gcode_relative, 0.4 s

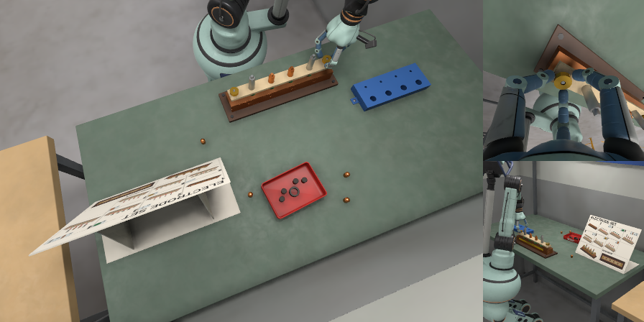R 209 285 95, 1 -11 -99, 23 -97 10, 34, tips 0 -25 147, 22 12 146, -22 12 146. Base. Camera 716 -91 760, -30 4 -95, 19 98 -2

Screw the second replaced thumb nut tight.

G91 G1 X-0.2 Y-0.4 Z9.0 A2.1 B5.1 C50.8 S34.5
M100 (thumb) 0.0 -1.1 0.0
M100 (index) 0.5 1.5 0.1
